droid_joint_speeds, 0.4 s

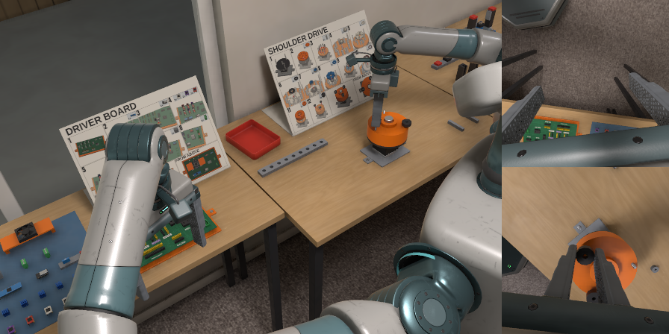R joints 70 74 -62 117 89 -100 -162, 485 -448 152, 1 0 -100, 41 -91 0, 26. L joints 121 65 -89 118 116 -109 58, 447 364 358, 0 0 -100, 0 100 0, 128. Torso joints 650. Base. Camera -40 654 1046, 51 -54 -66, -77 -63 -8

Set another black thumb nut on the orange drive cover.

[-0.03, 0.01, -0.01, 0.01, -0.02, 0.03, 0.00, 1.00, 0.00, 0.00, 0.00, 0.00, 0.00, 0.00, 0.00, 0.00, 0.000, 0.000, 0.000, 0.000]
